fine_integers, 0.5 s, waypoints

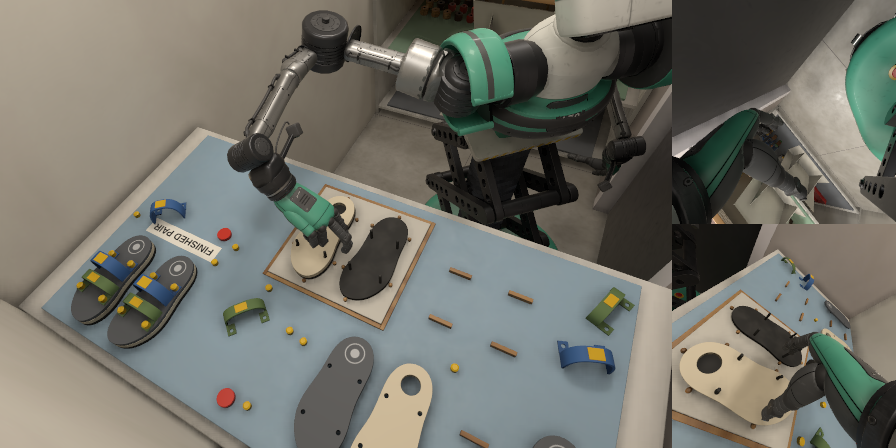R 246 -562 928, 0 -1 -100, 68 73 -1, 96, tips 15 -9 124, 24 102 125, 6 102 125, -10 40 66, -21 39 60. L 12 275 603, -77 -19 -61, -26 -78 57, 96, tips 15 12 123, 21 -106 124, 4 -106 125, -13 -107 122, -28 -104 102. Base. Camera 705 -572 1596, -58 5 -81, 23 97 -10
24576,-56172,92796,11449,29212,-211,9575,1540,-863,12414,2414,10180,12544,610,10242,12529,-985,4023,6586,-2138,3914,5961,1154,27544,60262,23856,-6799,-10600,9600,1508,1199,12309,2108,-10569,12422,399,-10623,12529,-1252,-10688,12155,-2813,-10443,10218,0,0,0

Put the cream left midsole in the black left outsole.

44669,-54135,93241,11164,28900,-373,9600,1546,-876,12435,2420,10186,12542,633,10212,12478,-988,4015,6536,-2115,3900,5977,1183,27541,60294,23855,-6797,-10604,9600,1508,1199,12309,2108,-10569,12422,399,-10623,12529,-1252,-10688,12155,-2813,-10443,10218,8,2,-1
